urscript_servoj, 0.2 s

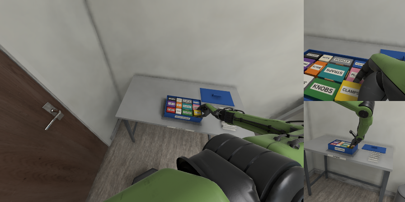R joints -42 69 82 7 115, 354 -514 87, 32 43 -84, 81 -58 1, 27, tips 14 18 124, 15 74 125, 6 45 66, -10 42 59. Torso joints 835. Base. Head -25 52. Camera 118 -32 763, 56 -26 -79, -42 -91 0
servoj([-0.7310, 1.1998, 1.4389, 0.1279, 2.0137])
rq_move(184)
set_thumb([0.014, 0.018, 0.124])
set_index([0.015, 0.074, 0.125])
set_middle([0.006, 0.045, 0.066])
set_ring([-0.010, 0.042, 0.059])
set_torso([0.835])
set_base([0.000, 0.000, 0.0000])
set_head([-0.4376, 0.9090])

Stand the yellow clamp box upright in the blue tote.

rq_move(193)
set_thumb([0.014, 0.019, 0.124])
set_index([0.015, 0.073, 0.125])
set_ring([-0.010, 0.042, 0.058])
set_base([0.000, 0.000, -0.0007])
